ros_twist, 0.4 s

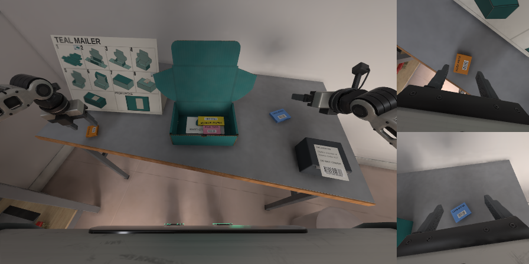R 515 -409 153, 79 -2 -61, -2 -100 0, 97. L 457 452 58, 14 4 -99, 24 -97 0, 64. Base. Head 0 56. Camera 111 0 521, 56 0 -83, 0 -100 0

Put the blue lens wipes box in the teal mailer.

right_twist: {linear: {x: 0.013, y: 0.018, z: -0.060}, angular: {x: -0.08, y: 0.50, z: 0.29}}
right_gripper: {position: 0.097}
left_twist: {linear: {x: 0.012, y: 0.003, z: -0.070}, angular: {x: 0.00, y: 0.00, z: 0.00}}
left_gripper: {position: 0.074}
cmd_vel: {linear: {x: 0.000, y: 0.000}, angular: {z: 0.000}}
head: {pan: 0.00, tilt: 0.00}
